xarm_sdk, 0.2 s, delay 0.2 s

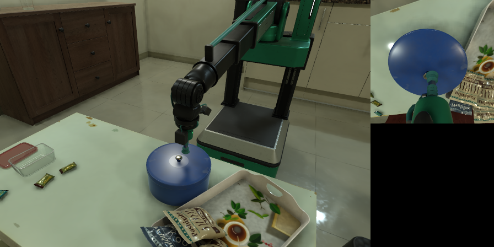R 804 -42 121, 0 0 -100, 0 100 0, 40. Camera 1283 194 548, -76 -38 -52, -46 89 2
arm.set_servo_cartesian([803.6, -41.9, 120.9, -179.7, 0.0, -179.9])
arm.set_gripper_position(850)

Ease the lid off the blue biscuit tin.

arm.set_servo_cartesian([825.0, -16.9, 126.3, -179.8, 0.0, -179.9])
